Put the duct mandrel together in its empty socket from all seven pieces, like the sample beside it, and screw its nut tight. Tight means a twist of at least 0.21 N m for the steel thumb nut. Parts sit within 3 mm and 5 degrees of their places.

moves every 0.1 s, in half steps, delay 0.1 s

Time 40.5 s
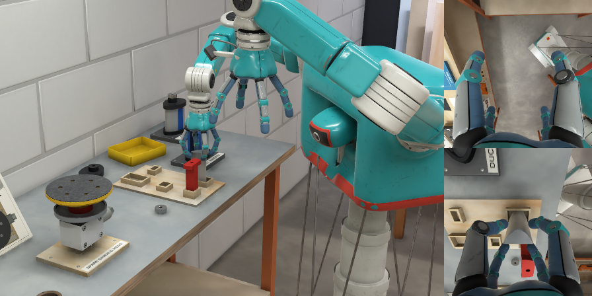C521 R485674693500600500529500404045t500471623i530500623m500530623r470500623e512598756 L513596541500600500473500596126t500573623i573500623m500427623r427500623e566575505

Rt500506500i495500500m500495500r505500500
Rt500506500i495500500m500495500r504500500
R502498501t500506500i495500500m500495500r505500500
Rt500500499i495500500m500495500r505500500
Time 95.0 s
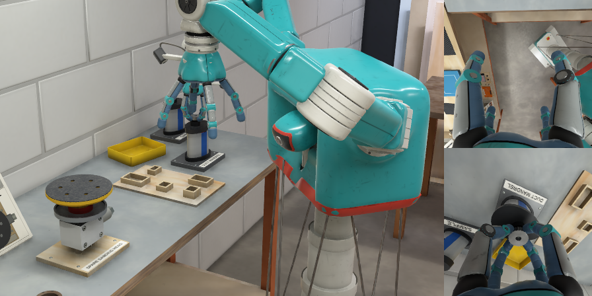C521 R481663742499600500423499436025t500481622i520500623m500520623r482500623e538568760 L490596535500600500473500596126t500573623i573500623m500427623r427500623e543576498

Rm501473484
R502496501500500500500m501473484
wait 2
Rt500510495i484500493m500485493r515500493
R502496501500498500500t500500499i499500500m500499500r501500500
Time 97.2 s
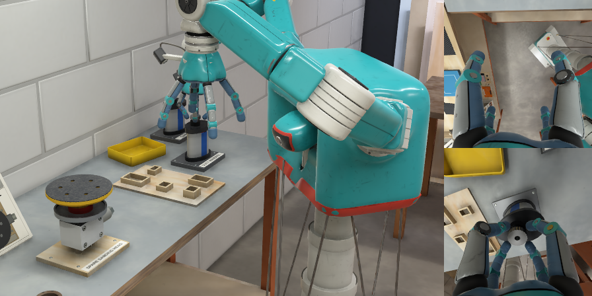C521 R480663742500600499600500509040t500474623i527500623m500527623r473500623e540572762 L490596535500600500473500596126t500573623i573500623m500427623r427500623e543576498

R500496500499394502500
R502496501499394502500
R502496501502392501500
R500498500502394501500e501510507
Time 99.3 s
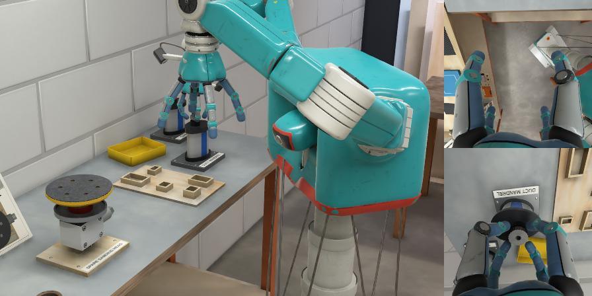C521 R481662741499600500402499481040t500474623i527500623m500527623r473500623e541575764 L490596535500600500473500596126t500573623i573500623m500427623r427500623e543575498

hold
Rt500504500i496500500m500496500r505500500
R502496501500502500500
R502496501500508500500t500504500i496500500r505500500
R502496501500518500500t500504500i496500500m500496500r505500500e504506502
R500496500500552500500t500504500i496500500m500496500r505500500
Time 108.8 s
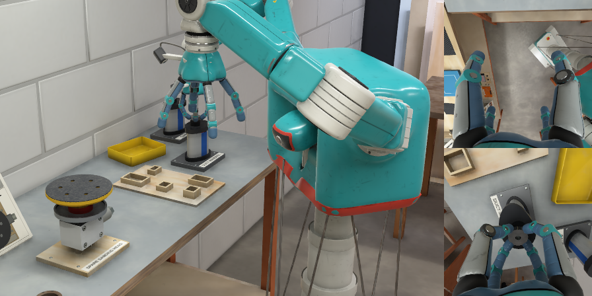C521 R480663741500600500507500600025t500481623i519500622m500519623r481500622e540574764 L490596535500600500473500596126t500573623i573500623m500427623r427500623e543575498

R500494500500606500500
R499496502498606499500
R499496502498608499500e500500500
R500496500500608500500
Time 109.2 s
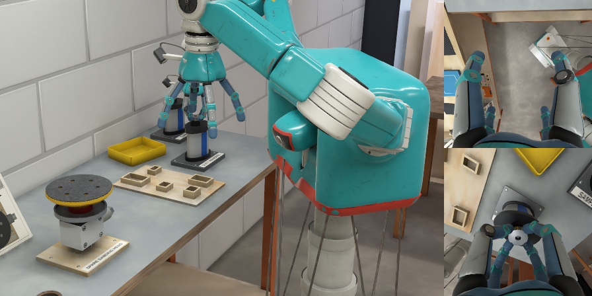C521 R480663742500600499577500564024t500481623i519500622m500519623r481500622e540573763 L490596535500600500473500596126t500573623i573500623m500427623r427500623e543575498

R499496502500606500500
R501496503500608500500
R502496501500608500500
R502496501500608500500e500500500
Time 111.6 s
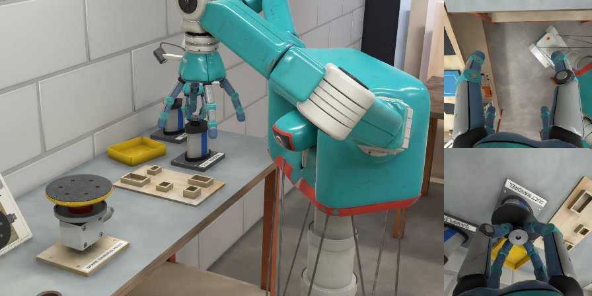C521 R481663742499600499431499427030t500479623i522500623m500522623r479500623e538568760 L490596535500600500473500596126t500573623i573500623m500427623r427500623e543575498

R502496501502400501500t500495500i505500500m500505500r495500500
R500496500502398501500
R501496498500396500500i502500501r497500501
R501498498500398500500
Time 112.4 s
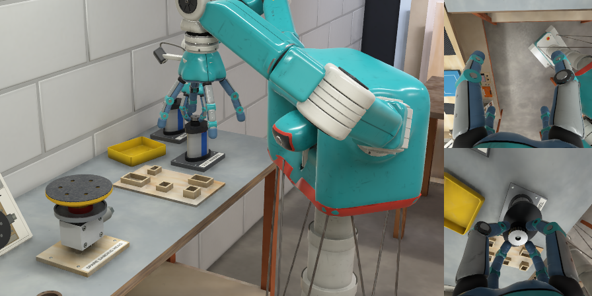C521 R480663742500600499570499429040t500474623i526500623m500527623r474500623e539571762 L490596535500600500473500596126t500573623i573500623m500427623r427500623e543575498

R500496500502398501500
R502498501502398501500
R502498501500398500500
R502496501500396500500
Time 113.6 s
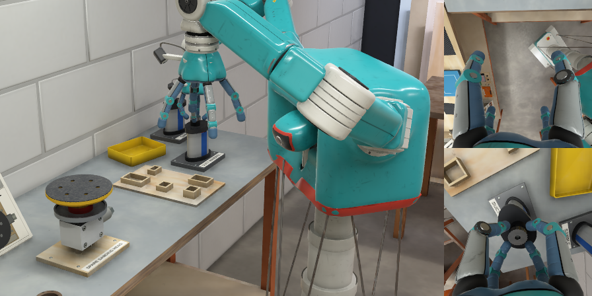C521 R480663742500600500502500600040t500474623i526500623m500527623r474500623e540574763 L490596535500600500473500596126t500573623i573500623m500427623r427500623e543576498

R500498500500398500500
R503498499500396500500
R503496499499398502500
R502496501499400502500
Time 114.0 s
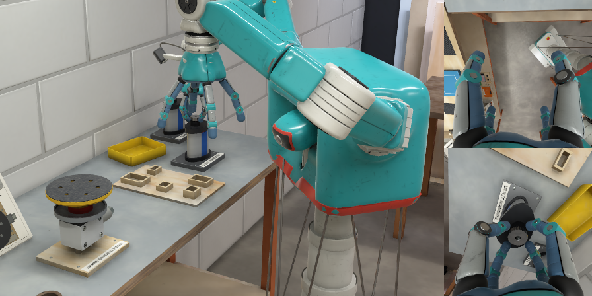C521 R480663741500600500431500572040t500474623i526500623m500527623r474500623e540575764 L490596535500600500473500596126t500573623i573500623m500427623r427500623e543575498

R500496500502398501500e503510504
R500496500502404501500
R500496500500440500500
R502496501500480500500
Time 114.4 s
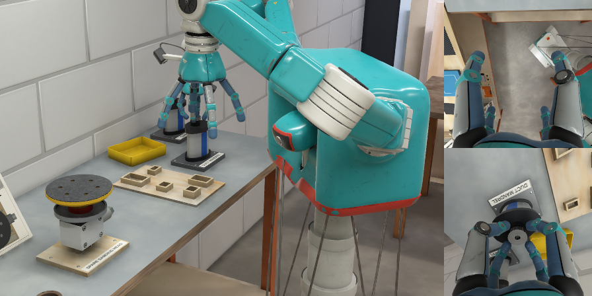C521 R480663741499600500400499509040t500474623i526500623m500527623r474500623e541576764 L490596535500600500473500596126t500573623i573500623m500427623r427500623e543576498

R502498501500496500500
hold
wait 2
R500496500500502500500t500505500i495500500m500495500r505500500
R501496498500504500500
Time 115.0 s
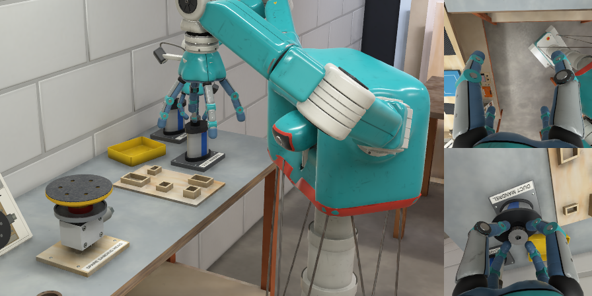C521 R480663741499600500400499505040t500474623i526500623m500527623r474500623e541576764 L490596535500600500473500596126t500573623i573500623m500427623r427500623e543576498

R503496499500508500500t500505500i495500500m500495500
R502498501500516500500t500505500i495500500m500495500r505500500
R500498500500550500500t500505500i495500500m500495500r505500500
R500496500500584500500t500500499i499500500m500499500r502500500
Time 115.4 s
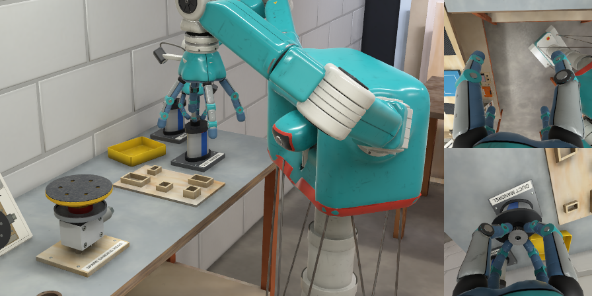C521 R480663741499600500401499512030t500479623i521500623m500522623r478500623e541576764 L490596535500600500473500596126t500573623i573500623m500427623r427500623e543576498

R500496500500600500500t500511495i485500493m500484493r515500493
R500496500500602500500t500521488i471500482m500471482r529500482
R500496500498600499500t500528482i463500471m500463471r537500471e500500500
R500496500498604499500i464500472m500464472r536500472
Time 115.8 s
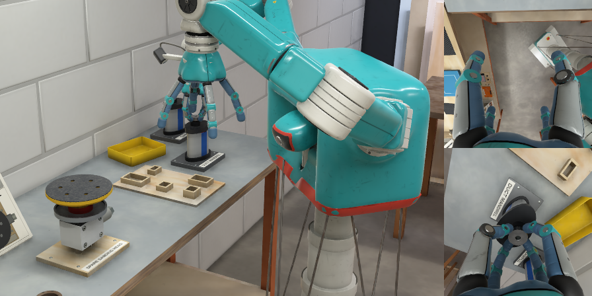C521 R480663741500600500432500573026t500481623i519500623m500519623r481500623e540575764 L490596535500600500473500596126t500573623i573500623m500427623r427500623e543576498

R500494500500602500500r535500473
R502494501502602501500i465500474m500465474
R502494501500602500500
R502494501500602500500e502500501
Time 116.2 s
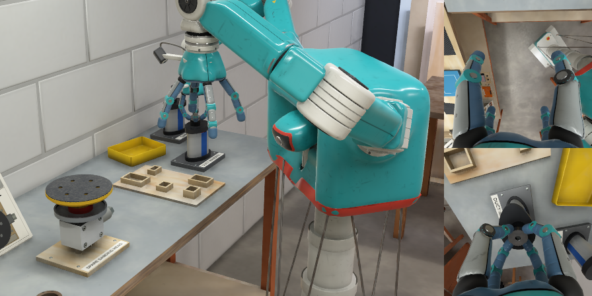C521 R480663741500600500503500600024t500481622i519500622m500519622r481500622e540574763 L490596535500600500473500596126t500573623i573500623m500427623r427500623e543576498

R502494501500602500500
R502494501500602500500
R502494501500602500500
R502494501500602500500
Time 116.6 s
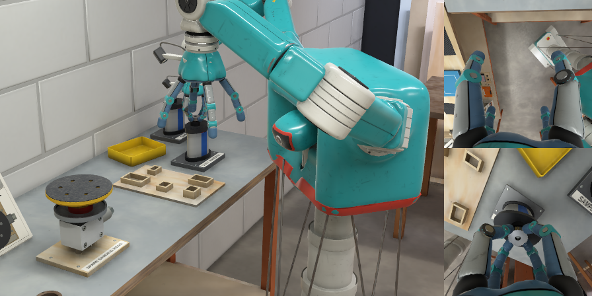C521 R480663742500600499572500569024t500481622i519500622m500519622r481500622e540574763 L490596535500600500473500596126t500573623i573500623m500427623r427500623e543575498

R502494501500602500500
R502494501500602500500e500500500
R500494500500602500500
R500494500498602499500
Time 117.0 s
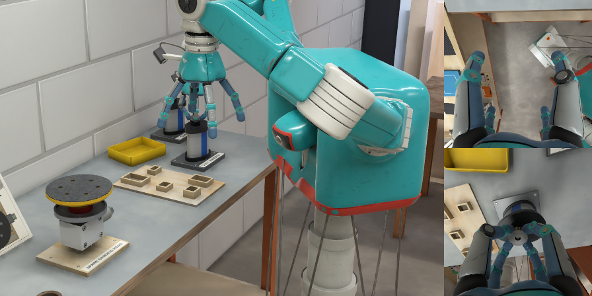C521 R480663742500600499600500498024t500481622i519500622m500519622r481500622e539573763 L490596535500600500473500596126t500573623i573500623m500427623r427500623e543575498

R502494501498604499500
R500494500500604500500
R500494500500604500500
R500494500500604500500
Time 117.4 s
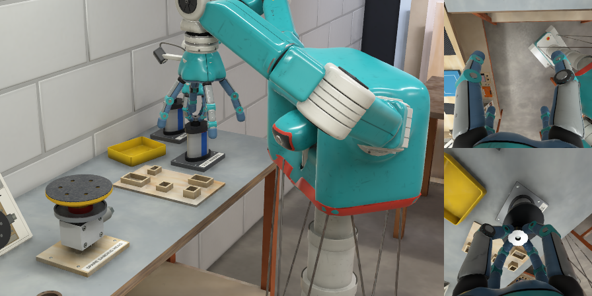C521 R480663742500600499570500428024t500481622i519500622m500519622r481500622e539571762 L490596535500600500473500596126t500573623i573500623m500427623r427500623e543575498

R500494500500604500500e501500498
R500494500498598499500
R500494500498562499500
R500494500500524500500
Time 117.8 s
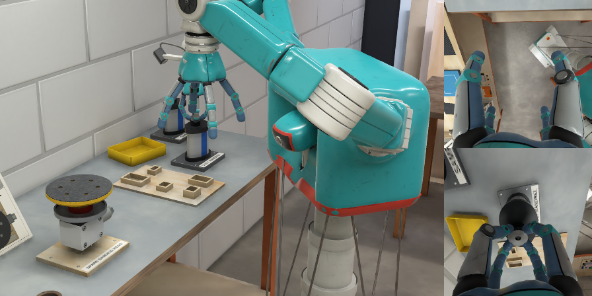C521 R481663742499600499503499400025t500481622i519500622m500519623r481500622e539571761 L490596535500600500473500596126t500573623i573500623m500427623r427500623e543576498

hold
R501494498500506500500
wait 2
Rt500514493i479500489m500479489r520500489
R501492498t500500501i499500500m500499500r501500500
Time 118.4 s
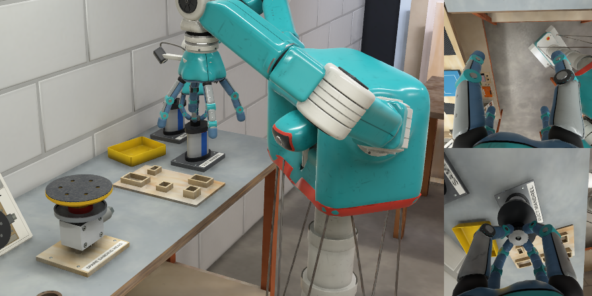C521 R481663742500600499494499400025t500482622i519500623m500520623r481500622e538570761 L490596535500600500473500596126t500573623i573500623m500427623r427500623e543576498

Rt500498500i501500500m500501500r499500500
R503488499t500497500i501500500m500502500r497500500
R503472499t500497499i502500499m500503499r496500499
R503452499t500493499i507500499m500508499r492500499
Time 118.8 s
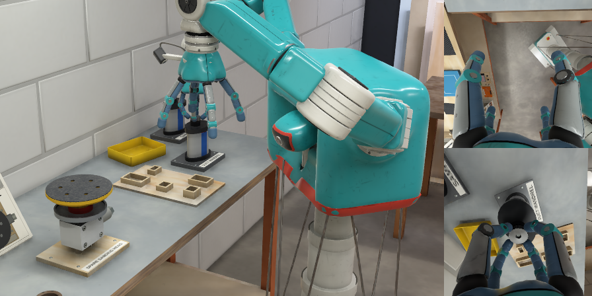C521 R481662742500600499492499400031t500478623i523500623m500522623r478500623e539570761 L490596535500600500473500596126t500573623i573500623m500427623r427500623e543576498

R503428499t500489500i512500500m500512500r488500500
R505408498r490500501
R520404488e549482487
R535414475t500497500e552486486
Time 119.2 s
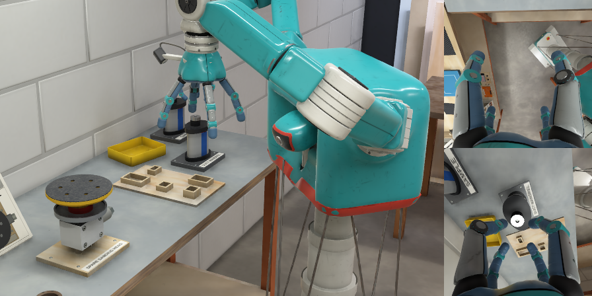C521 R481645741499600500492499400052t500468623i533500623m500533623r468500623e546566758 L490596535500600500473500596126t500573623i573500623m500427623r427500623e543576498

R539444473m500501500e545496492
R532470476r499500500e532508499
R518488487e514508503
Re504504502
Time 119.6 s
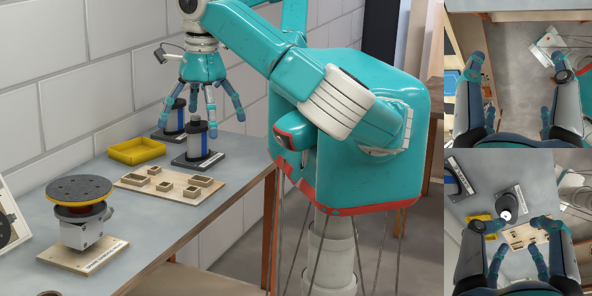C521 R489635736499600500492500400055t500466623i534500623m500534623r466500623e556565757 L490596535500600500473500596126t500573623i573500623m500427623r427500623e543576498

hold
hold
hold
hold
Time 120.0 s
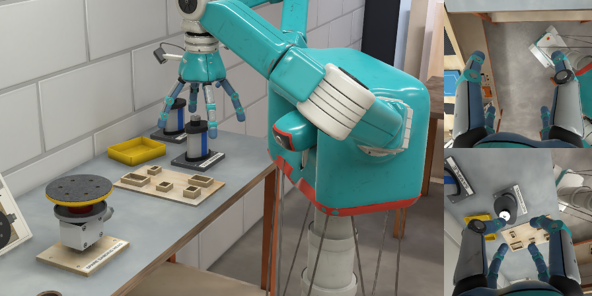C521 R489635735500600499492499400055t500466623i534500623m500534623r466500623e556566757 L490596535500600500473500596126t500573623i573500623m500427623r427500623e543576498

hold
hold
hold
hold
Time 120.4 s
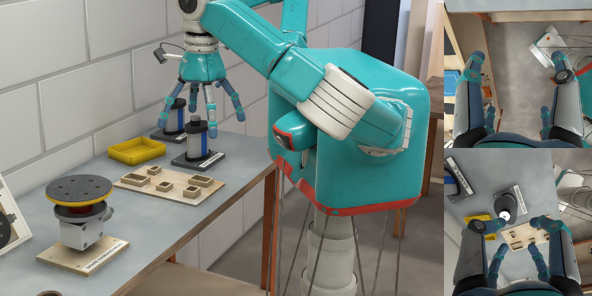C521 R489635735500600499492499400055t500466623i534500623m500534623r466500623e556566757 L490596535500600500473500596126t500573623i573500623m500427623r427500623e543575498

hold
hold
hold
hold
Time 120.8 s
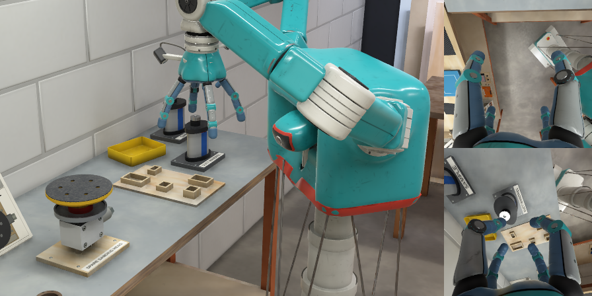C521 R489635735500600499492499400055t500466623i534500623m500534623r466500623e556566757 L490596535500600500473500596126t500573623i573500623m500427623r427500623e543575498

done
